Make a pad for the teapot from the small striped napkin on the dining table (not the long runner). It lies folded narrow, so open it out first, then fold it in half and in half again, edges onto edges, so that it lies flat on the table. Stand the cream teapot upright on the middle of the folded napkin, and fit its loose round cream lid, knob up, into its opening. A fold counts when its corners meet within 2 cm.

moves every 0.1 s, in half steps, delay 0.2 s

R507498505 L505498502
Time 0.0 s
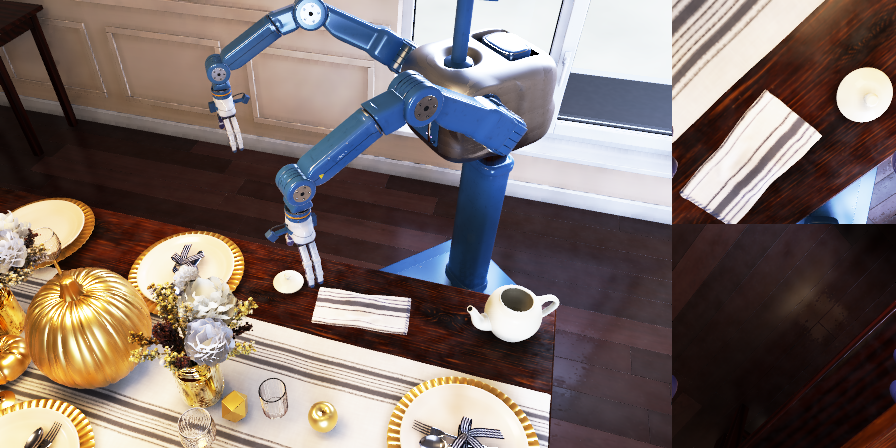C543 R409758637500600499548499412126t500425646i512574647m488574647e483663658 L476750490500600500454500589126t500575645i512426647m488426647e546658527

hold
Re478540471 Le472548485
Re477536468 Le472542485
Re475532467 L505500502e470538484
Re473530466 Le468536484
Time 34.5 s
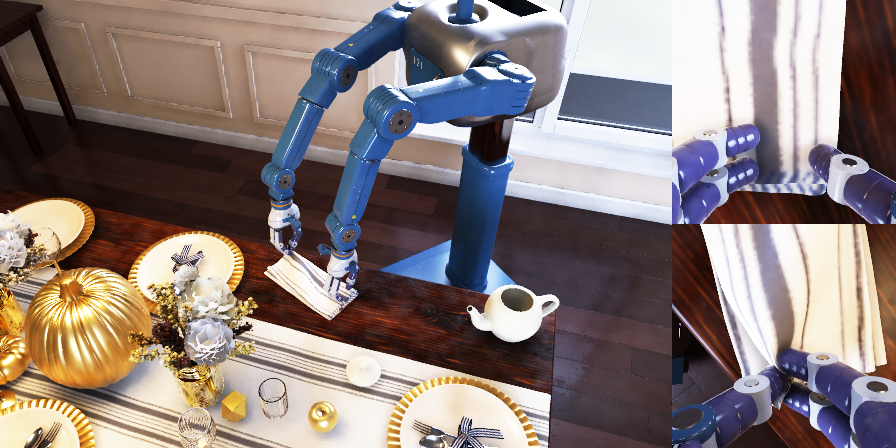C543 R460791540506598483421494439000t500494647i512505648m488506648e501677597 L499799507499600498566502575030t500524645i512477647m488477647e533665524

hold
Lt500495500i500505500
Lt500495500i500505500m500506500
Lt500495500i500505500m500506500
Lt500495500i500505500m500506500
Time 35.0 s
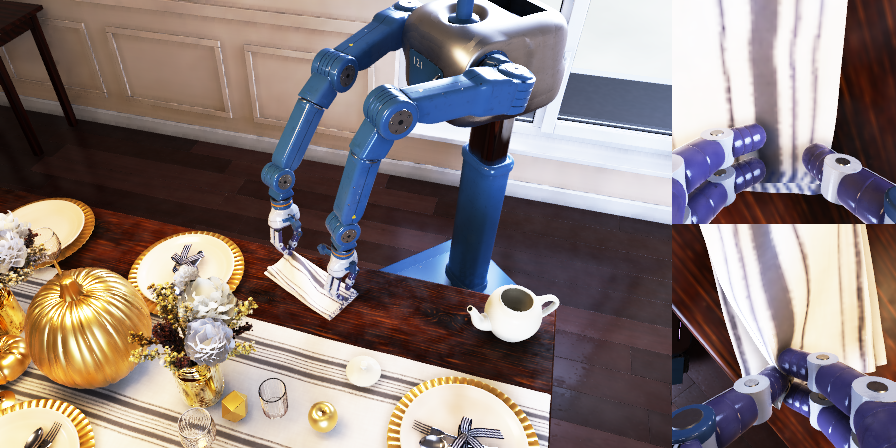C543 R460791540506598483421494439000t500494647i512505648m488506648e501677597 L499799507499600498566502575020t500519645i512482647m488482647e533665524

Lt500495500i500505500m500506500
Lt500495500i500505500m500506500
Lt500495500i500505500m500506500
Lt500495500i500506500m500506499
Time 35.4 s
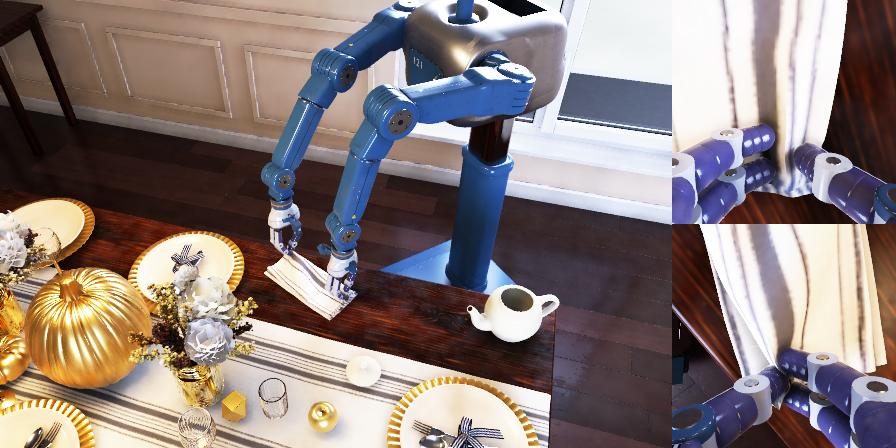C543 R460791540506598483421494439000t500494647i512505648m488506648e501677597 L499799507499600498566502575008t500513646i512488647m488489647e533665524

Lt500495500i500506500m500507499
Lt500495500i500506500m500507500
Lt500494500i500506500m500506500
Lt500497499i500504499m500503499
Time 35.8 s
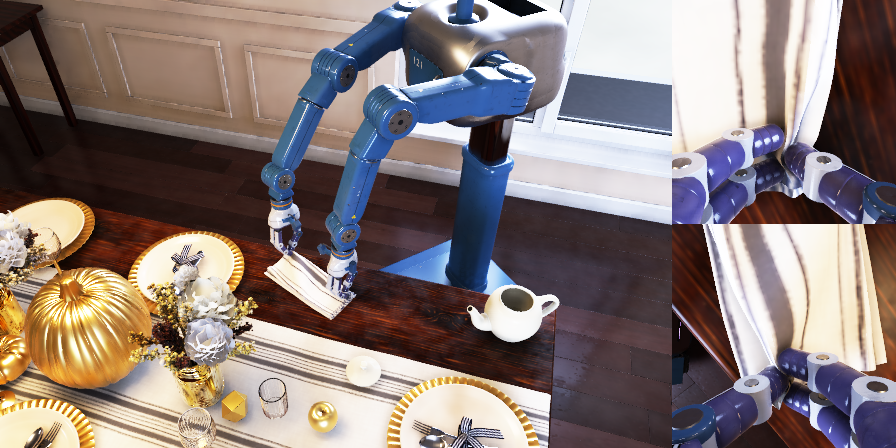C543 R460791540506598483421494439000t500494647i512505648m488506648e501677597 L499799507499600498566502575000t500508646i512493648m488495647e533664524

Lt500492497i500507497m500507497
Lt500486494i500511495m500511495
Lt500483492i500513494m500514494
hold
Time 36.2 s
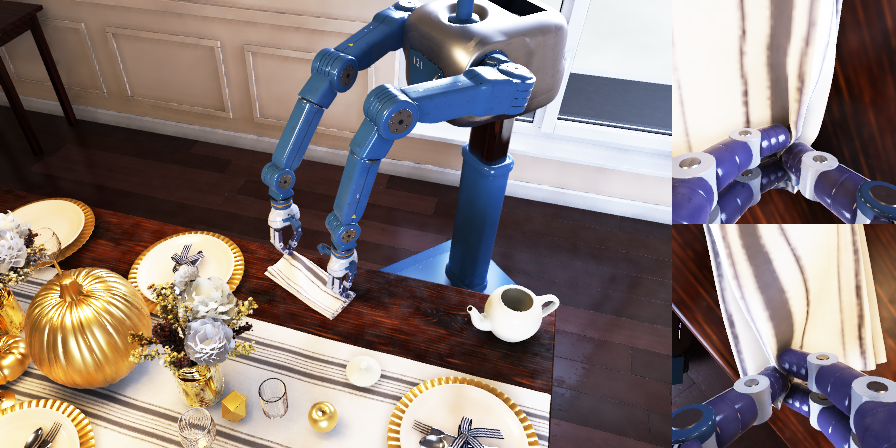C543 R460791540506598483421494439000t500494647i512505648m488506648e501677597 L499798507499600498566502575000t500507647i512495647m488496648e533664524

Lm500514493
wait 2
L502484501
L502468501
L502462501
L503466503
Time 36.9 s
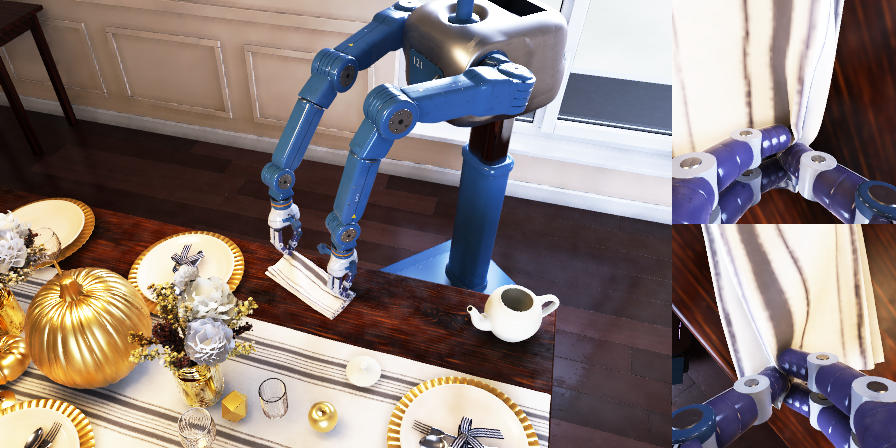C543 R460791540506598483421494439000t500494647i512505648m488506648e501677597 L499797507499600498567502575000t500507647i512496647m488496648e533661524

L503478503
hold
hold
hold
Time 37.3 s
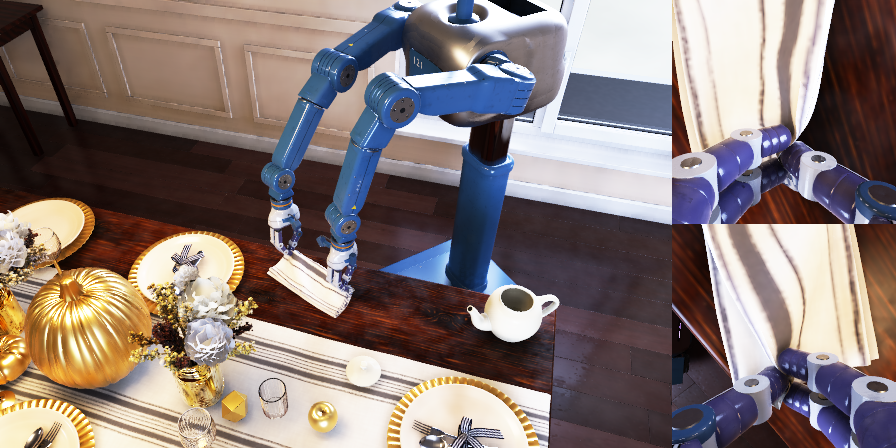C543 R460791540506598483421494439000t500494647i512505648m488506648e501677597 L499791507498600498567502575000t500507647i512496647m488496648e534657525

hold
hold
L504514502
L504528502
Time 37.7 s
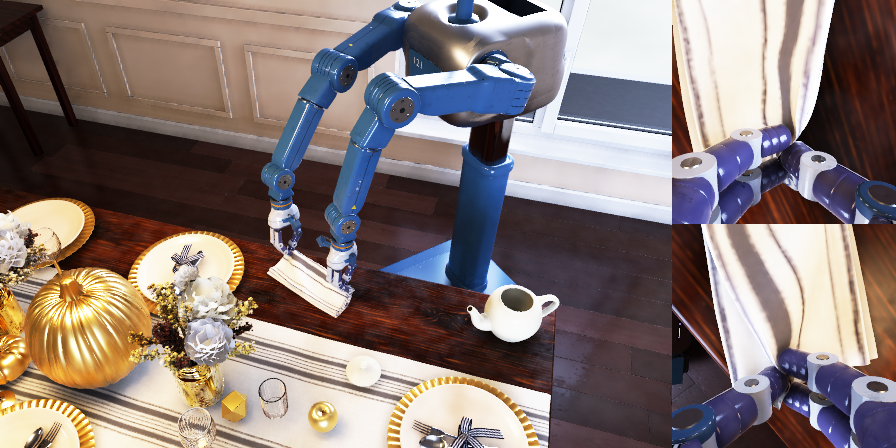C543 R460791540506598483421494439000t500494647i512505648m488506648e501677597 L499791507499600498567502575000t500507647i512496647m488496648e534658525

L504522502
hold
hold
hold
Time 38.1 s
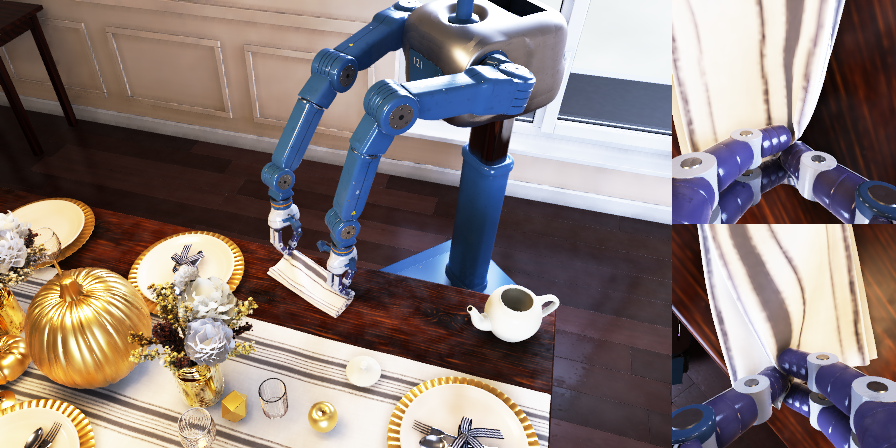C543 R460791540506598483421494439000t500494647i512505648m488506648e501677597 L499796507499600498566502575000t500507647i512496647m488496648e533661524

Lt500487493i500509495m500511494
Lt500499497i500498498m500499497
Lt500512499i500486499m500486499
Lt500517500i500482500m500482500
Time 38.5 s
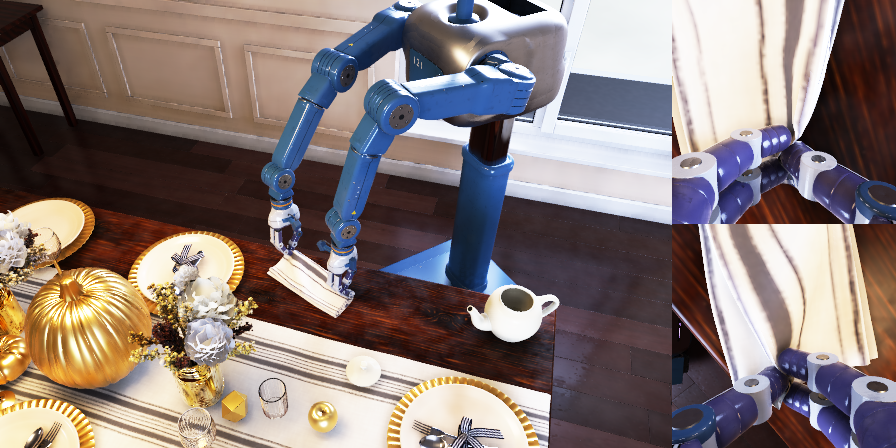C543 R460791540506598483421494439000t500494647i512505648m488506648e501677597 L499795507499600498566502575000t500507646i512495647m488495647e533661524

Lt500518500i500482500m500482500
Lt500509500i500490500m500490500
Li500496500
Lm500499500
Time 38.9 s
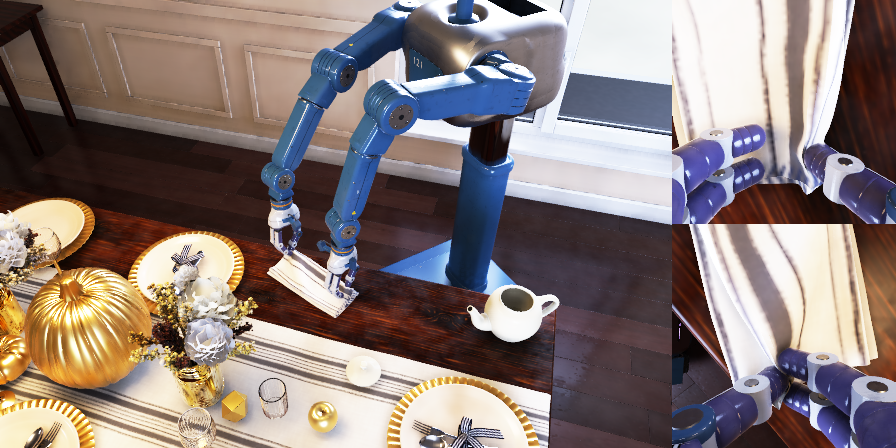C543 R460791540506598483421494439000t500494647i512505648m488506648e501677597 L499795507499600498566502575029t500524645i512478646m488478646e533661524

hold
hold
R519490513499498497500 L503480503502500501500
R519476513497498497500 L503462503503500499500
R519462513493498495500 L503456508503500499500
